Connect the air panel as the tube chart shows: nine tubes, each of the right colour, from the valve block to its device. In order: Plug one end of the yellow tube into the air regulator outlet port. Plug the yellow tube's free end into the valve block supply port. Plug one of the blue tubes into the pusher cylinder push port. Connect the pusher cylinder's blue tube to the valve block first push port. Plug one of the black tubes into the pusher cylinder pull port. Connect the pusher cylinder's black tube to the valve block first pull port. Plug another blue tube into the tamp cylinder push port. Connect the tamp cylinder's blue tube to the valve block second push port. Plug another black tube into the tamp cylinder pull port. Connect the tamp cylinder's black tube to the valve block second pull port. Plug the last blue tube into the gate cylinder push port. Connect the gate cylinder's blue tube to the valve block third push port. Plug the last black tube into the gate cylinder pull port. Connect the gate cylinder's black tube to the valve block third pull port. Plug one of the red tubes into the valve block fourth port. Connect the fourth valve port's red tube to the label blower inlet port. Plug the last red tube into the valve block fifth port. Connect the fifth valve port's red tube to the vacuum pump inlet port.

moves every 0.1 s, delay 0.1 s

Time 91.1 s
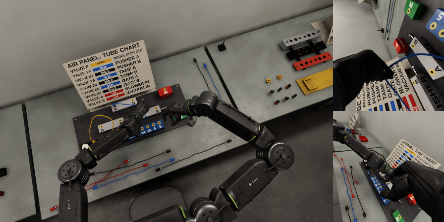C570 R500714317476590465418500557014t513521604i513558605m505537562r492534555l482533550e590690277 L462764353460571558418500443000t510463605i515458605m505463555r492466549l482467545e407720264

Lr500499499l500499499
Lm500499498
L501493495r499499499l500499499
L500484491
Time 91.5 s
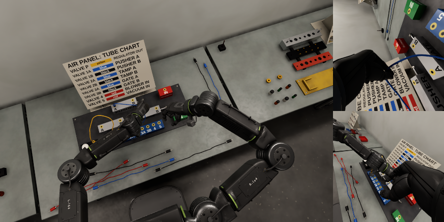C570 R500714317475591465418500557014t513521604i513558605m505537562r492534555l482533550e590690277 L462764353460571558418500443000t510463605i515458605m505462553r492466548l482466543e407720264

L500474487r499499499
L500467484e487483501
L502464480r500499499l500499500e486480501
L503463476
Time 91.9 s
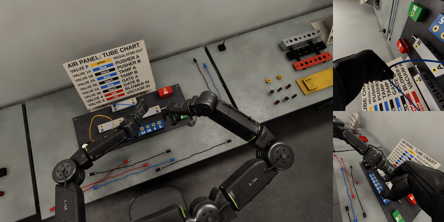C570 R500714317476590465418500557014t513521604i513558605m505537562r492534555l482533550e590690277 L461755349460571558418500443000t510464605i515458605m505462552r491465547l482465543e402715264

L507467471
L510472466r500499500
L514481462
L517489459
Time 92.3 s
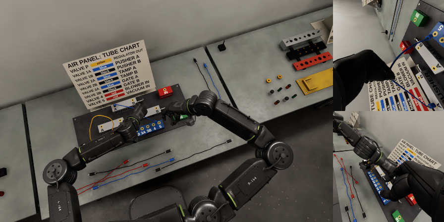C570 R500714317476590465418500557014t513521604i513558605m505537562r492534555l482533550e590690277 L461748342460571558418500443000t513467606i515460604m505462552r491464547l482465543e398712263

L520498457t502474490
L523503456
L526507456
L525513458t503470489i503515492
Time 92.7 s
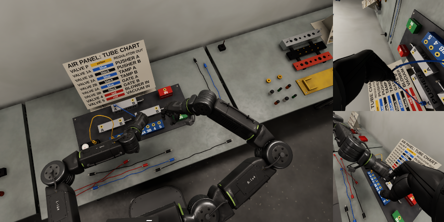C570 R499714317476590465418500557014t513521604i513558605m505537562r492534555l482533550e590690276 L464750331459571558418500442000t512470607i515463603m505462552r491464547l482465543e395715261

L525512461
L525511463e508511500
L523505468
L521498475
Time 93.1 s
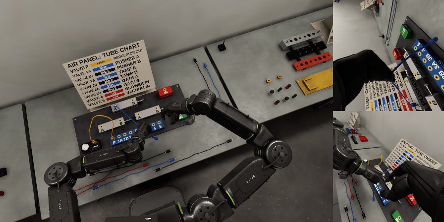C570 R499714318476590465418500557014t513521604i513558605m505537562r492534555l482533550e591690276 L467758322459571557418500442000t509470606i515465603m505462552r491464547l482465543e396721259

hold
hold
L509494491
hold
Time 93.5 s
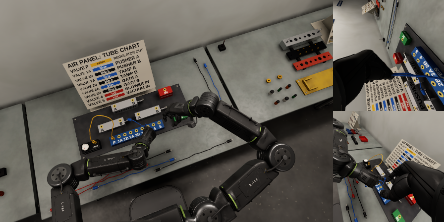C570 R501713315475591466418499557014t513521604i513558605m505537562r492534555l482533550e591690276 L472756317460570559417500444000t507463605i515466602m505461552r491464547l482465543e397721259

hold
hold
hold
hold
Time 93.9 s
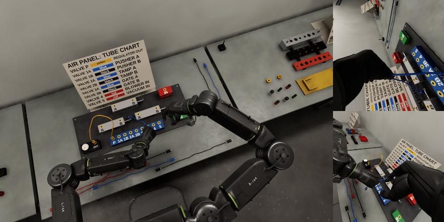C570 R500714317476590465418500557014t513521604i513558605m505537562r492534555l482533550e590690277 L471757319460571558418500443000t507463605i515465602m505461552r491464547l482465543e397721259

hold
hold
hold
hold
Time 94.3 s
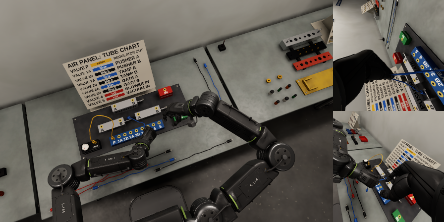C570 R500713316475591465418500557014t513521604i513558605m505537562r492534555l482533550e590690277 L472757318460571558418500443000t507463605i515465602m505461552r491464547l482465543e397721259

hold
hold
hold
hold
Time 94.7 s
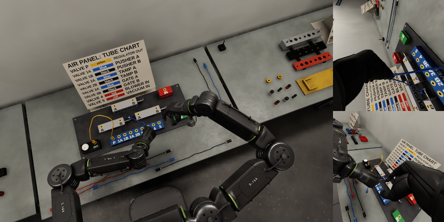C570 R500714317475591465418500557014t513521604i513558605m505537562r492534555l482533550e590690277 L471757318460571558418500443000t507463605i515465602m505461552r491464547l482465543e397721259

hold
hold
hold
hold
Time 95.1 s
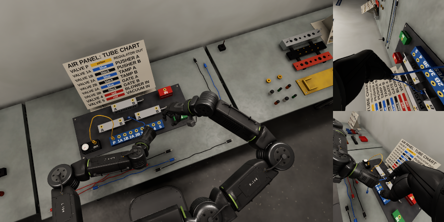C570 R500714317475591465418500557014t513521604i513558605m505537562r492534555l482533550e590690277 L471757318460571558418500443000t507463605i515465602m505461552r491464547l482465543e397721259

hold
hold
hold
L495490503
L490481507
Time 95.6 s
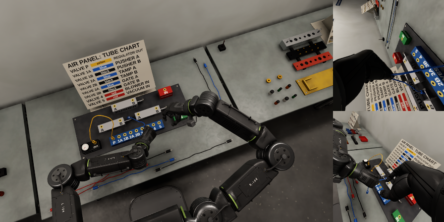C570 R500714316475591465418500557014t513521604i513558605m505537562r492534555l482533550e590690277 L471757318460571558418500443000t507463605i515465602m505461552r491464547l482465543e397721259

L485471512
L483468514
L482464516497498496500
L481463516494495491500
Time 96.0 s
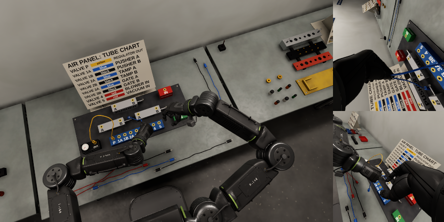C570 R500714317475591465418500557014t513521604i513558605m505537562r492534555l482533550e590690277 L468749322460571558418500443000t507463605i515465602m505461552r491464547l482465543e395716260

L482461515490492485500
L483460513487491481500
L486459508486490478500e490483498
L490460502486490476500
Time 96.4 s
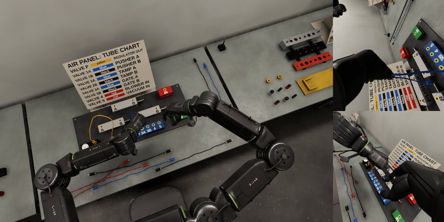C570 R500714317475591465418500557014t513521604i513558605m505537562r492534555l482533550e590690277 L461736327468583545423506436000t507463605i515465602m505461552r491464547l482465543e390709260

L496467491487490475500
L501476480488491474500
L505487472489492474500
L507495467490493474500
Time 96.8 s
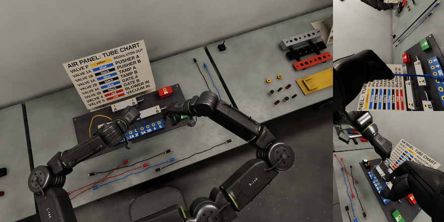C570 R500714317475590465418500557014t513521604i513558605m505537562r492534555l482533550e590690277 L461726325487594531433515427000t507463605i515466602m505461552r491464547l482465543e388708258

L508501466491493474500
L508506465492494474500
L509514466492495474500
L509521469493495474500
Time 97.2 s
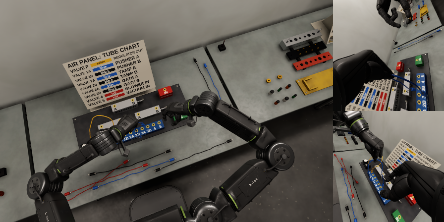C570 R500714316475590465418500557014t513521604i513558605m505537562r492534555l482533550e590690277 L465726313517597519447526419000t507461604i515466602m505461552r491464547l482465543e382719250

L507527477495496476500
L506529484497497480500
L503522491498498487500
hold
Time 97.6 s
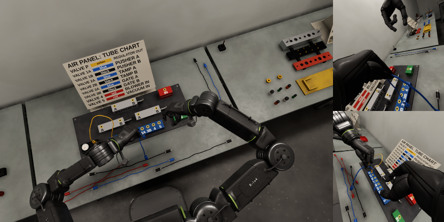C570 R500713316475590465418500557014t513521604i513558605m505537562r492534555l482533550e590690277 L468734306541590515458533415000t507461604i515466602m505461552r491464547l482465543e380731241

hold
hold
hold
hold
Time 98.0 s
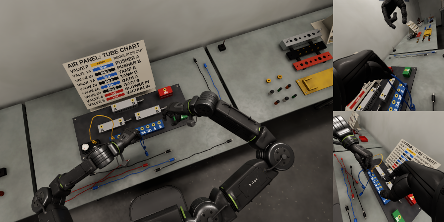C570 R500714317475590465418500557014t513521604i513558605m505537562r492534555l482533550e590690277 L468736305544589515460534415000t507461604i515466602m505461552r491464547l482465543e380732240

hold
hold
hold
hold
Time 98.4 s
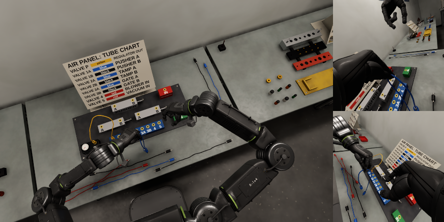C570 R500714316475591465418500557014t513521604i513558605m505537562r492534555l482533550e590690277 L468736305544589515460534415000t507461604i515466602m505461552r491464547l482465543e380732240

hold
hold
hold
hold
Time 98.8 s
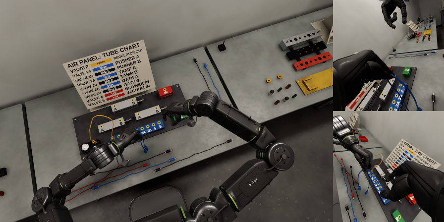C570 R500714317475591465418500557014t513521604i513558605m505537562r492534555l482533550e590690277 L468736305544589515460534415000t507461604i515466602m505461552r491464547l482465543e380732240

hold
hold
hold
hold
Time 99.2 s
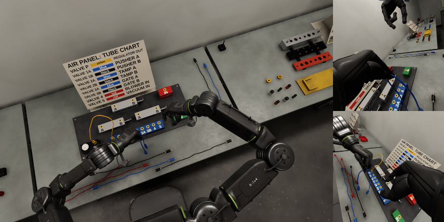C570 R500714317475591465418500557014t513521604i513558605m505537562r492534555l482533550e590690277 L468736305544589515460534415000t507461604i516466602m505461552r491464547l482465543e380732240

hold
hold
hold
hold
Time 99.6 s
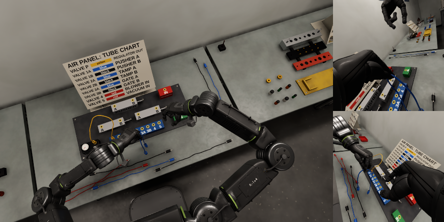C570 R500714317475591465418500557014t513521604i513558605m505537562r492534555l482533550e590690277 L468736305544589515460534415000t507461604i516466602m505461552r491464547l482465543e380732240

hold
hold
hold
hold
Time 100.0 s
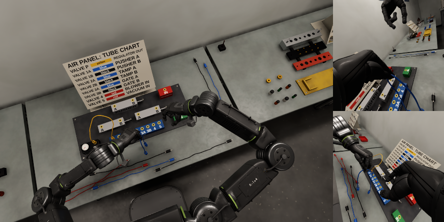C570 R500714317475591465418500557014t513521604i513558605m505537562r492534555l482533550e590690277 L468736305544589515460534415000t507461604i516466602m505461552r491464547l482465543e380732240

hold
hold
hold
hold
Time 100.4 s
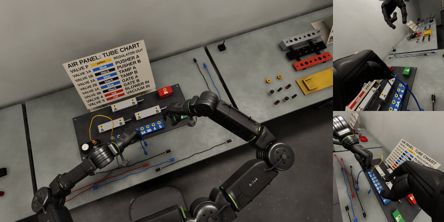C570 R500714317475591465418500557014t513521604i513558605m505537562r492534555l482533550e590690277 L468736305544589515460534415000t507461604i516466602m505461552r491464547l482465543e380732240

hold
L497499498
L488500496499500500500
L476500493498499500500
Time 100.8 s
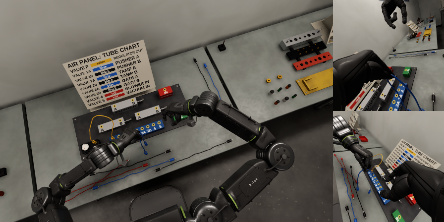C570 R500714317475590465418500557014t513521604i513558605m505537562r492534555l482533550e590690277 L467736305544589515460534415000t507461604i516466602m505461552r491464547l482465543e380732239

L465502490497498500500e475489477
L461504489497497500500
L470514493496496501500
L486525498496496501500
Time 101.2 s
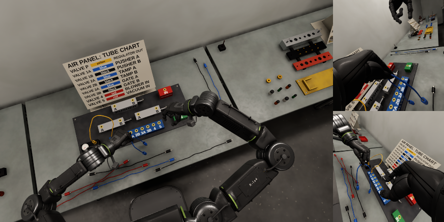C570 R500713316475591465418500557014t513521604i513558605m505537562r492534555l482533550e590690277 L456738302544589513463531413000t507461604i516466602m505461552r491464547l482465543e372729231

L505534503495496501500
L518536507495496501500
L526534509495495501500
L529532510495495501500
